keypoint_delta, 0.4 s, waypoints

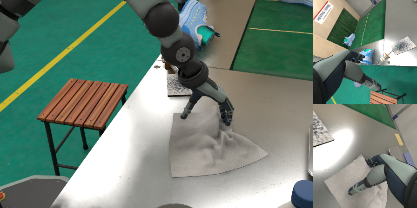R 90 521 671, -18 98 -2, 98 18 13, 81, tips 13 -10 103, 18 89 104, 3 89 105, -11 90 102. L -108 307 941, 0 100 0, -90 0 -43, 81, tips 13 10 103, 18 -89 104, 3 -89 105, -11 -90 102. Camera 543, -3 58 81, 100 5 0

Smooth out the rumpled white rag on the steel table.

R501501504501501500501501501m500500500 L500500500500500500500500500
